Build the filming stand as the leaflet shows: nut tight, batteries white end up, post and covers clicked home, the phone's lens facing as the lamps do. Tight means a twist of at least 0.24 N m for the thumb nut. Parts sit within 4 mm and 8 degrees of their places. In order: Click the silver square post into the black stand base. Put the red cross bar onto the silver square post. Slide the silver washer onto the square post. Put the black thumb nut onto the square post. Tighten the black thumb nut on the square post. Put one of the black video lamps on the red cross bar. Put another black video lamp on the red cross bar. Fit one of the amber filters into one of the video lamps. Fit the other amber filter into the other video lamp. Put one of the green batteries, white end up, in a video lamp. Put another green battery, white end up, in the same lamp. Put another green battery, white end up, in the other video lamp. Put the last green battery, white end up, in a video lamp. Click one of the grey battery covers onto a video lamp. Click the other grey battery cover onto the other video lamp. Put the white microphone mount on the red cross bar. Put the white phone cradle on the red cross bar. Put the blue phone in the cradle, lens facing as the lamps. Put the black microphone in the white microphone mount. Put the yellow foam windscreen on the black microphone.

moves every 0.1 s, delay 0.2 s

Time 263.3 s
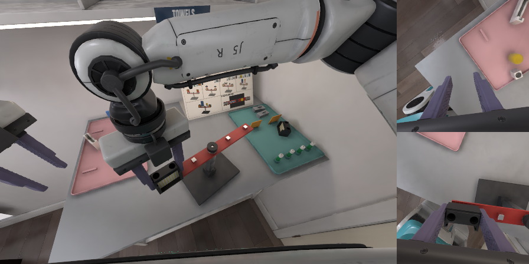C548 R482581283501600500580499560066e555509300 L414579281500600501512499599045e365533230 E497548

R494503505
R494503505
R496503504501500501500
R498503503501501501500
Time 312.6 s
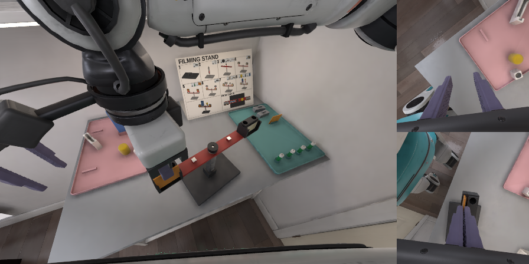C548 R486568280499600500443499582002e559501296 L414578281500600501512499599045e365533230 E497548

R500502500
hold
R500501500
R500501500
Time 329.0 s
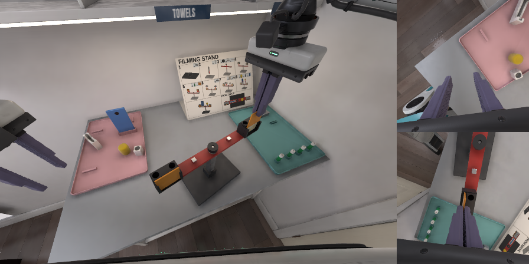C548 R546562322506600504442500582002e606508285 L414579281500600501512499599045e365533230 E497548

R502500499501500501500
hold
R501499500
hold
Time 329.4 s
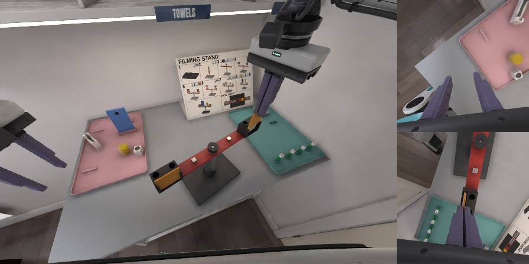C548 R547562322505600505442499582002e607509284 L414578281500600501512499599045e365533230 E497548

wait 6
R500501500
R501503500
R501504500
R501504499
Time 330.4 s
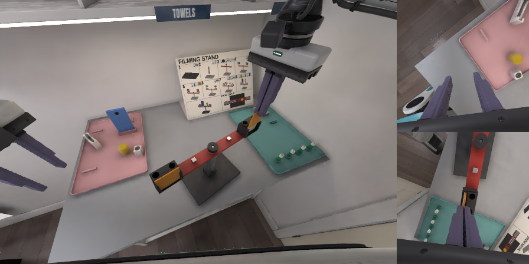C548 R547562322505600505442499582002e608509284 L414579281500600501512499599045e365533230 E497548

R500500500
hold
hold
hold
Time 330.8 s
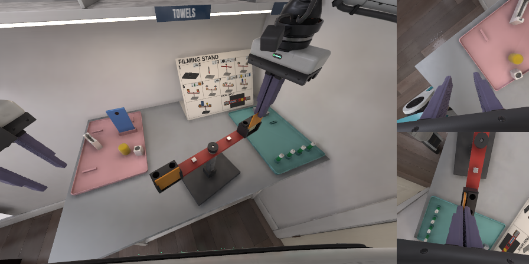C548 R547562322505600505442499582002e608509284 L414579281500600501513499599045e365533230 E497548

hold
hold
R501500499
R501501499
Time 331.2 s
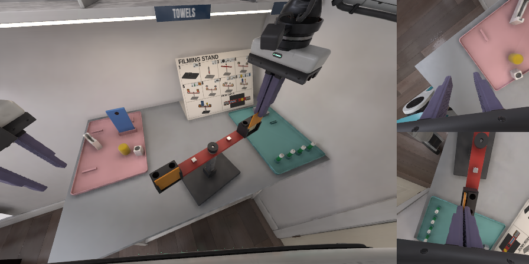C548 R547562322505600505442499582002e608509284 L414579281500600501512499599045e365533230 E497548

hold
hold
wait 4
R501502499
R500501499
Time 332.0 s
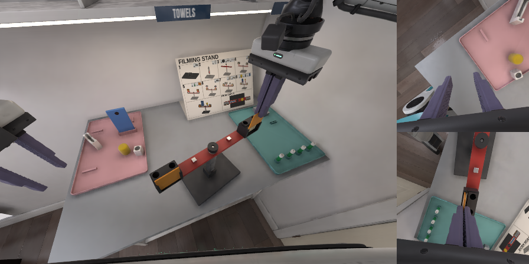C548 R547562322505600505442499582002e608509284 L414579281500600501512499599045e365533230 E497548

R499501500
R498501501
R499501501
R501501501
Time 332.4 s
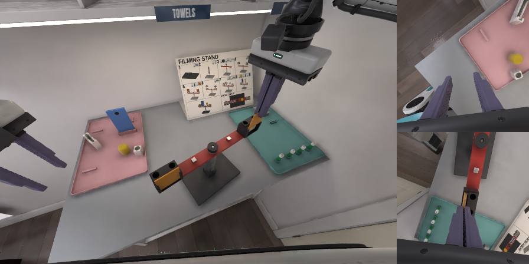C548 R547562322505600505442499582002e608509284 L414579281500600501512499599045e365533230 E497548

R500500501
R499500500
R500501500
R500502500
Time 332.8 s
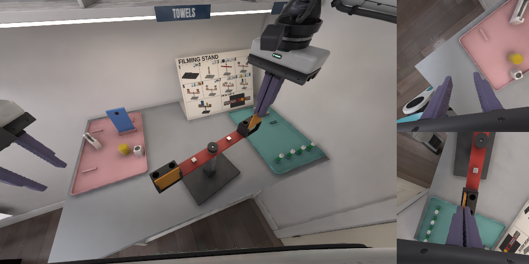C548 R547563322505600505442499582002e608509284 L414578281500600501512499599045e365533230 E497548

hold
R500501500
R500501500
R500502500
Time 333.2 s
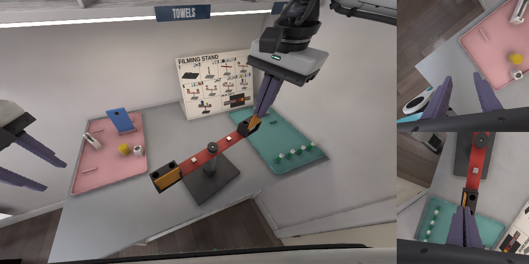C548 R547563322505600505442499582002e608510285 L414578281500600501512499599045e365533230 E497548

hold
R500501500
R500501500
R500502500
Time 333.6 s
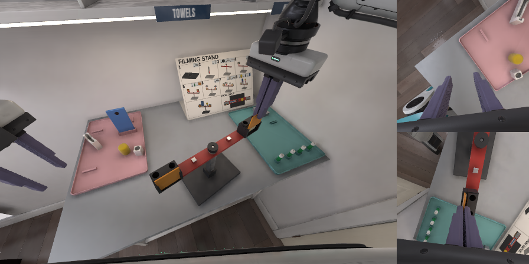C548 R547564322505600505442499582002e608510285 L414579281500600501512499599045e365533230 E497548

hold
R500501500499500500500
R500501500
R500502500
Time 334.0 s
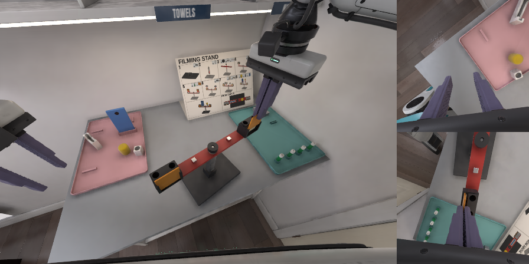C548 R547564322505600505442499582002e608510285 L414579281500600501512499599045e365533230 E497548

hold
R500501500500500501500
R500502500
hold
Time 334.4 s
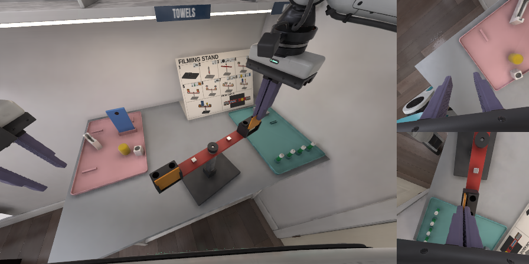C548 R547565322505600504442500582002e608510285 L414579281500600501512499599045e365533230 E497548

R499501500
R499501500
R500502500
hold
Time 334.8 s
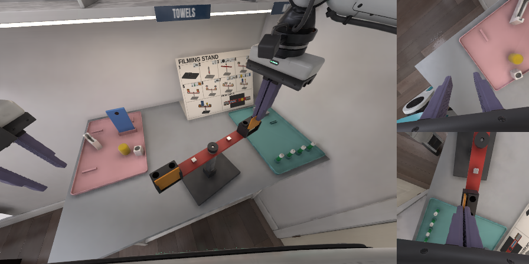C548 R547566322504600504442499582002e608511285 L414579281500600501512499599045e365533230 E497548

R500501500
R500501499
R500501499
R500501500
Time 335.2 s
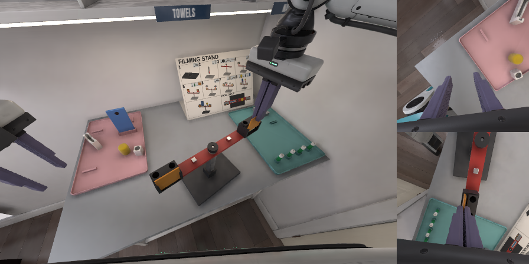C548 R547566322504600504442499582002e608511285 L414579281500600501512499599045e365533230 E497548

R500502500
hold
R500501500
R500501500
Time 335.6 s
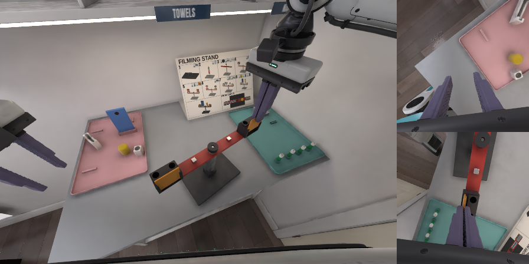C548 R547567322504600504442499582002e609511285 L414579281500600501512499599045e365533230 E497548

R500502500499500501500
hold
R500501500500500500500
R500501500
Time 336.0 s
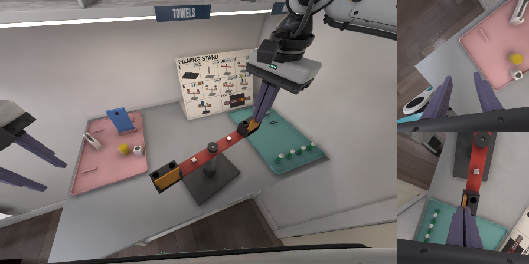C548 R547568322503600503442499582002e609512285 L414579281500600501512499599045e365533230 E497548

R500502500
hold
R500501500
R499501500
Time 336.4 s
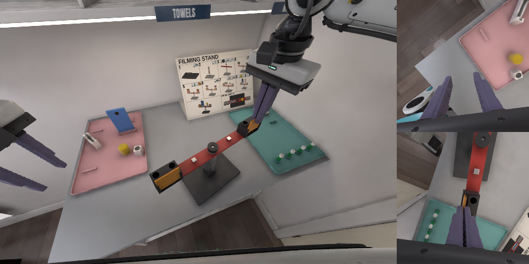C548 R547568322504600503442499582002e609512285 L414579281500600501512499599045e365533230 E497548

R499502500
hold
R500501499499500501500
R500501499
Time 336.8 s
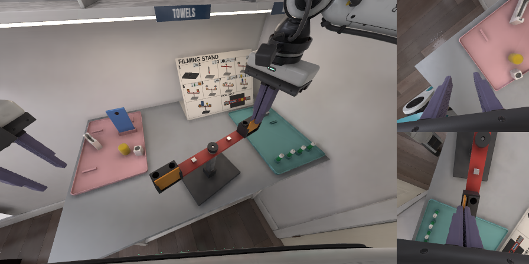C548 R547569322504600503442499582002e609512285 L414579281500600501512499599045e365533230 E497548

R500502500
hold
R500501500500500500500
R500501500
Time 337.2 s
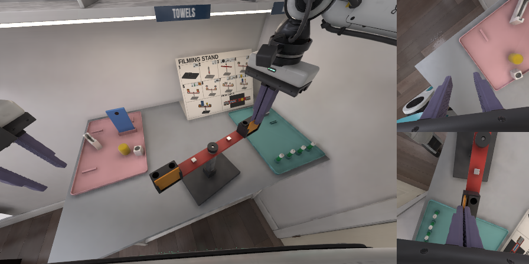C548 R547569322503600503442499582002e609513285 L414579281500600501512499599045e365533230 E497548

R500502500
hold
R500501500
R499501500
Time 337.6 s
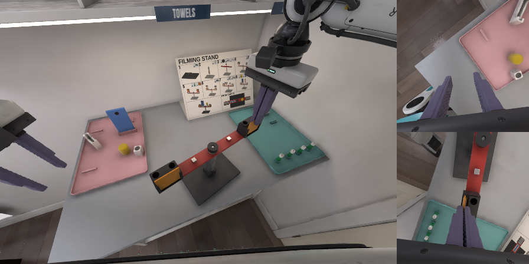C548 R547570322503600503442499582002e609513285 L414579281500600501512499599045e365533230 E497548

R499502500
hold
R500501499
R500501499
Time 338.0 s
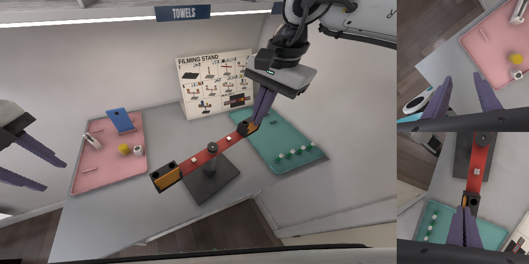C548 R547571322503600503443499582002e609513285 L414579281500600501512499599045e365533230 E497548

R500502500
R500502500500500500500
hold
R500502500
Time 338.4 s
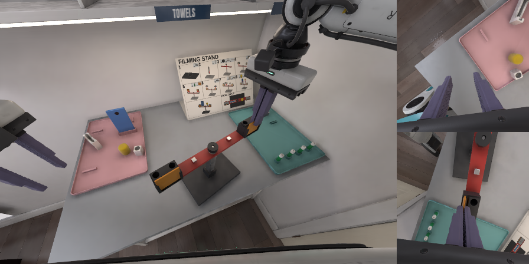C548 R547571322503600503443499582002e609513285 L414579281500600501512499599045e365533230 E497548

hold
R500502500500500500500
R500501500
R500500500
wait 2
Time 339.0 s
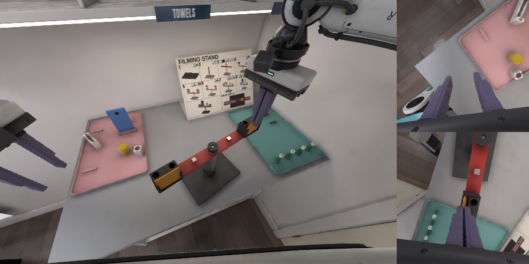C548 R547571322504600504443499582002e609513285 L414579281500600501512499599045e365533230 E497548

hold
hold
R500500500500500500524
hold
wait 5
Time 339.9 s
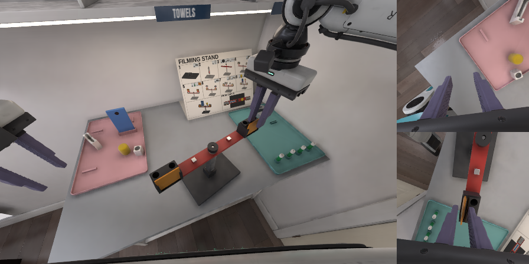C548 R547571322504600504443499582026e609513285 L414578281500600501512499599045e365533230 E497548

hold
R501490500
R501480500
R501484500500503500500
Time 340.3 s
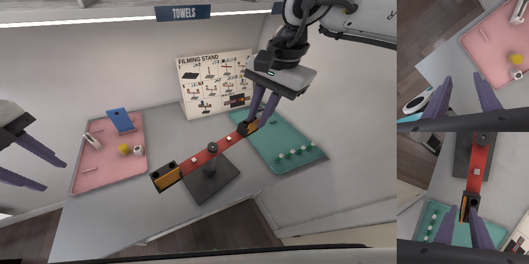C548 R547571322504600504443499582026e609513285 L414579281500600501512499599045e365533230 E497548

R502493500500506500500
R504498500500509501500
R507501499499511501500
R510503499499512500500
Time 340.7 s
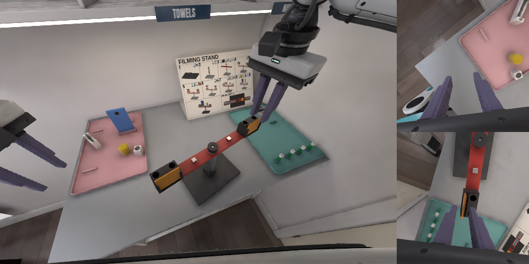C548 R547565322504600504446499584026e609511285 L414579281500600501512499599045e365533230 E497548

R514503500500512500500
R518502499500512501500
R520501499500513501500
R521502499499513500500
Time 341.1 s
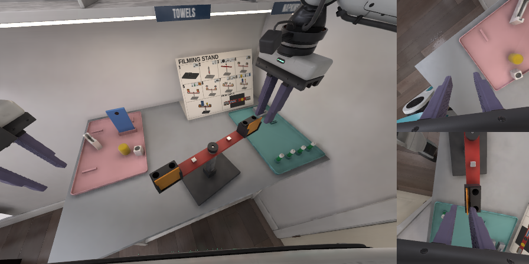C548 R552565322503600503462499592026e612512282 L414579281500600501513499599045e365533230 E497548

R520502499499514500500
R520503499500514501500
R520504499500514501500e512502487
R518505499499514500500
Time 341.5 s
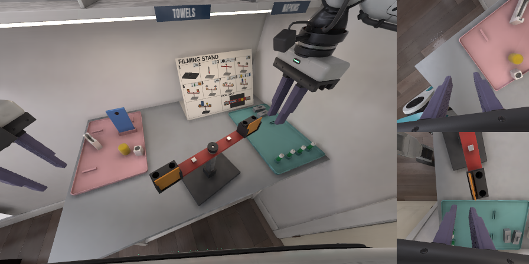C548 R560566321502600501482499598026e618514278 L414579281500600501512499599045e365533230 E497548

R515504498500515500500
R514505498500515500500
R513506499500515500500
R512509500500515500500
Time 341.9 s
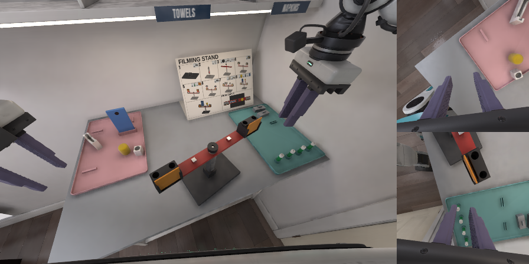C548 R568568320502600500504499600026e622516273 L414579281500600501512499599045e365533230 E497548

R511510499500515500500
R510512498500515500500
R510513498500514500500
R509514499500514501500
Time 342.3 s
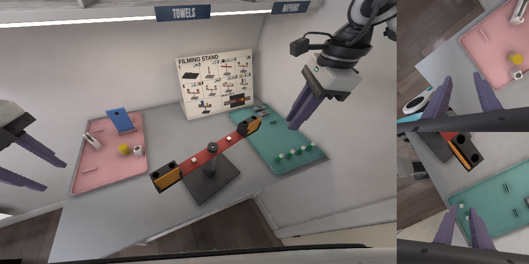C548 R574572320501600500527500596026e625518269 L414579281500600501512499599045e365533230 E497548

R509515499501514501500
R508517498501514500500
R507518499500514500500
R506518499500514500500
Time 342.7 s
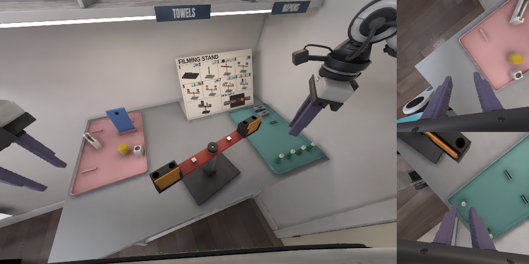C548 R578578319500600500548500588026e628522266 L414579281500600501512499599045e365533230 E497548

R507518500500513500500
R506518499500512500500
R505519499500512500500
R505522498500511500500e503504495
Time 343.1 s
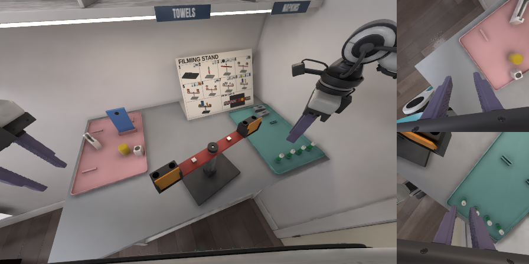C548 R580586319501600500565500576026e630525264 L414579281500600501512499599045e365533230 E497548

R505524499501510500500
R504525500501508500500
R503527499500507501500
R501526500500505500500
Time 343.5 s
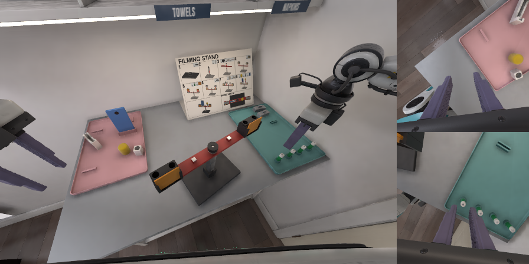C548 R583595318501600500577499564026e632527262 L414578281500600501513499599045e365533230 E497548

R500522500500502500500
R499512500
R500503500
hold
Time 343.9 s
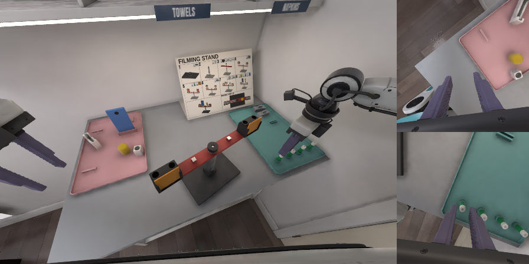C548 R583606318500600500582500558026e632530262 L414578281500600501512499599045e365533230 E497548

hold
R500500500
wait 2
R500503499
R501506498
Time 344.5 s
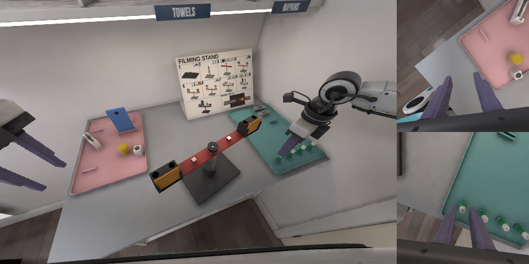C548 R583607318500600500582500558026e632530262 L414578281500600501512499599045e365533230 E497548

R501508499
R501508500
R501507500
R500507499
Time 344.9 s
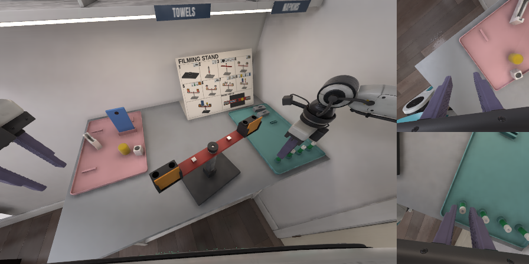C548 R583610318500600500582500558026e632531262 L414578281500600501512499599045e365533230 E497548

R500504500
hold
hold
hold
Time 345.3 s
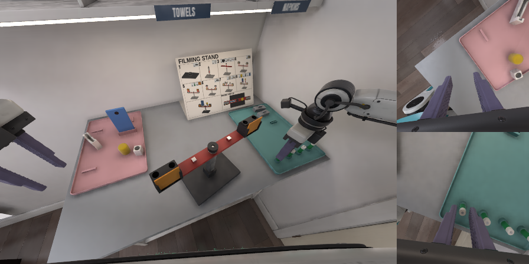C548 R584612317500600500582500558026e632532262 L414578281500600501512499599045e365533230 E497548

R500500500500501500493
hold
hold
R500500500500500500493
hold
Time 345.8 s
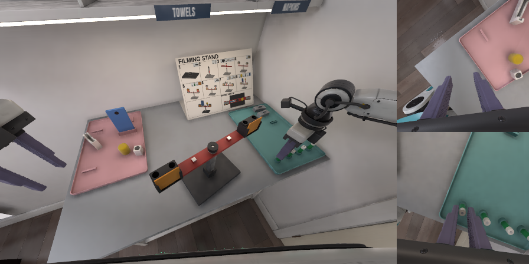C548 R584612317500600500582500557019e632532262 L414578281500600501512499599045e365533230 E497548

R500500500500500500495
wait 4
R500491500
R501481500
R501476500e501491497
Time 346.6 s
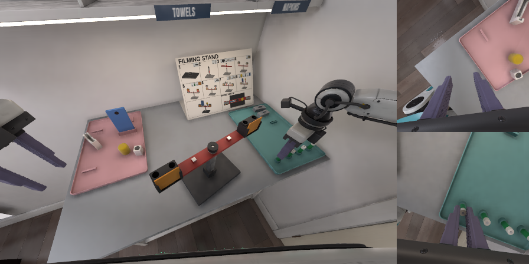C548 R584612317500600500582500557013e632532262 L414578281500600501512499599045e365533230 E497548

R499474500
R496472500
R493471499
R490470498
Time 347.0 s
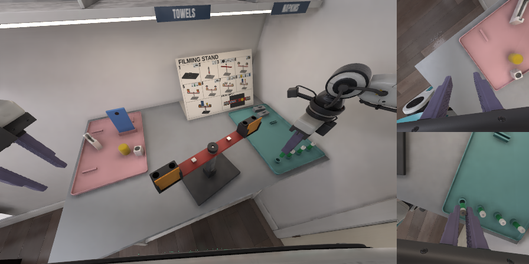C548 R583601318500600501582500557013e632529261 L414579281500600501512499599045e365533230 E497548

R488470497
R487470497
R485471496
R484472494
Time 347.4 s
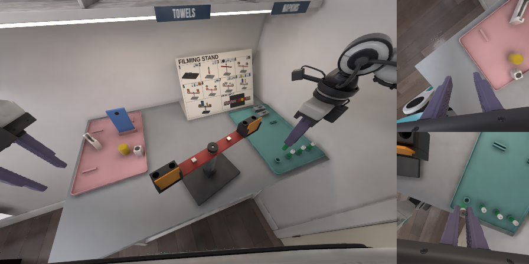C548 R579588316500600500582500557013e631526263 L414579281500600501512499599045e365533230 E497548

R482473493e493485506
R480473491
R477472490
R474472489
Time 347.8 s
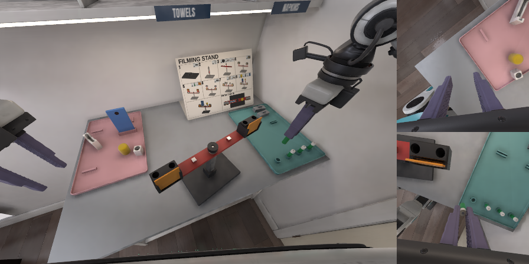C548 R571575314500600501582499557013e628520266 L414578281500600501513499599045e365533230 E497548

R471473488
R468476488
R467480488
R466486488
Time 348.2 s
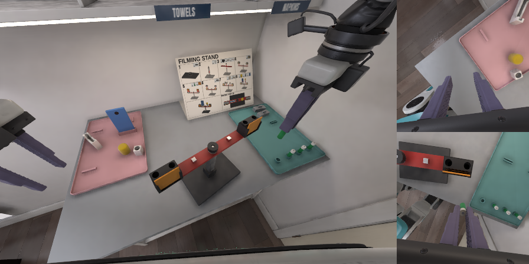C548 R559563309500600501582499557013e623513270 L414578281500600501512499599045e365533230 E497548

R465491487e480482512
R465494488
R466495489
R466496488
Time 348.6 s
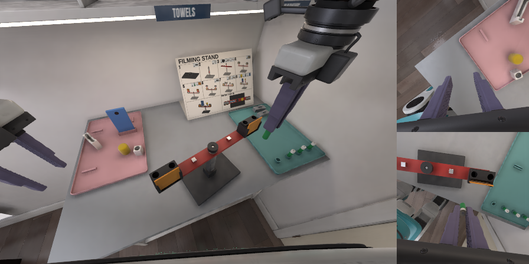C548 R544557303501600500582499557013e614505276 L414578281500600501512499599045e365533230 E497548

R465497487
R465498486
R464498487
R463499487e470486508
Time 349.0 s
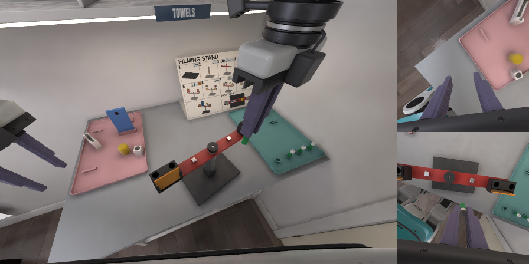C548 R529556298501600500582499557013e603499282 L414578281500600501512499599045e365533230 E497548

R463500488
R465499488
R465498489
R466499489
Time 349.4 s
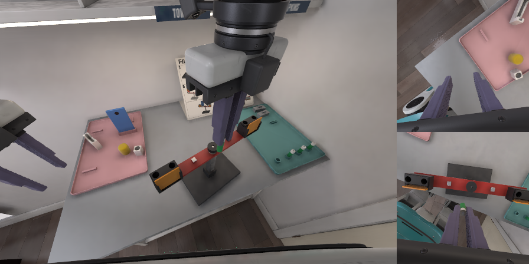C548 R513555292501600500582499557013e589493286 L414578281500600501512499599045e365533230 E497548

R467500489
R469499489
R471499489
R470501488
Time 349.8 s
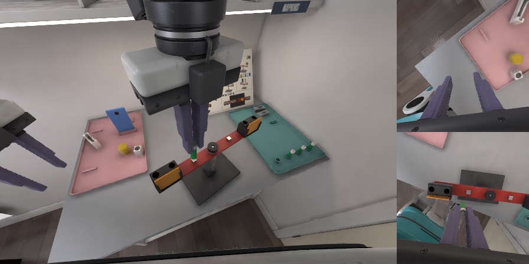C548 R498555287501600500582499557013e575490288 L414578281500600501512499599045e365533230 E497548

R468503488
R471504490
R477505493
R485510496
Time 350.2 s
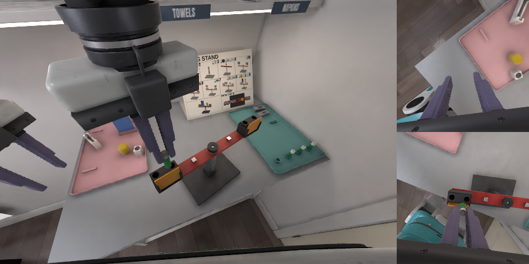C548 R484556282501600500582499557013e561488288 L414578281500600501512499599045e365533230 E497548

R491514498
R496510499
hold
hold
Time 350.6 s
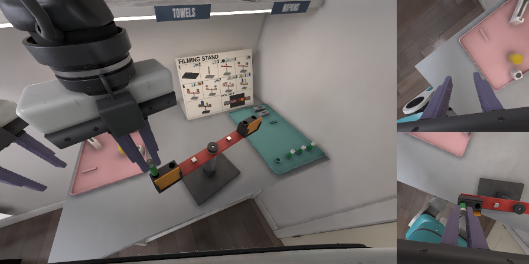C548 R478560280500600500582500557013e553489288 L414578281500600501513499599045e365533230 E497548

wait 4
R500501500
R500503499
R500504499
R501504500
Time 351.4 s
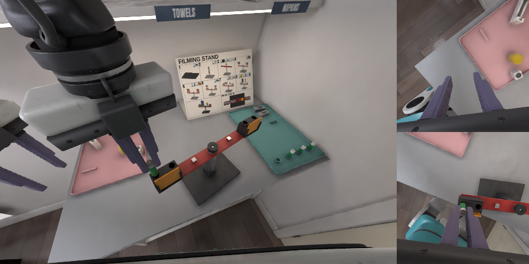C548 R478560280500600500582500557013e553490289 L414578281500600501512499599045e365533230 E497548

R501504500
R500504499
R500504499
R500504500e500498499
